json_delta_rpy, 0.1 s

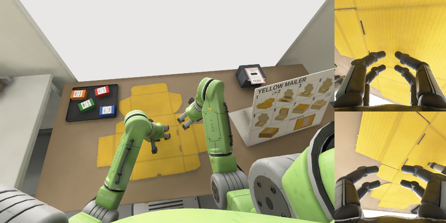R 422 -159 814, 6 15 -99, -48 87 11, 44, tips 18 -30 131, 18 30 131, -18 30 131, -18 -30 130. L 384 -18 777, 18 -31 -93, 3 95 -31, 19, tips 19 17 147, 18 -18 147, -18 -18 147, -18 18 147. Base. Camera 98 -9 1501, 49 -7 -87, -13 -99 0

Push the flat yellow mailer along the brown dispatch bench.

{"right": {"position": {"x": -16.0, "y": -1.9, "z": 1.4}, "rotation": {"roll": -1.1, "pitch": -0.9, "yaw": 3.3}}, "left": {"position": {"x": 3.0, "y": -3.0, "z": 0.0}, "rotation": {"roll": -2.0, "pitch": 2.9, "yaw": -0.4}, "grip": 0.09, "thumb": {"thumb_x": 0.0, "thumb_y": -3.3, "thumb_z": 0.0}, "index": {"index_x": 0.0, "index_y": 2.3, "index_z": 0.0}, "middle": {"middle_x": 0.0, "middle_y": 2.9, "middle_z": 0.1}, "ring": {"ring_x": 0.0, "ring_y": -2.9, "ring_z": 0.1}}}
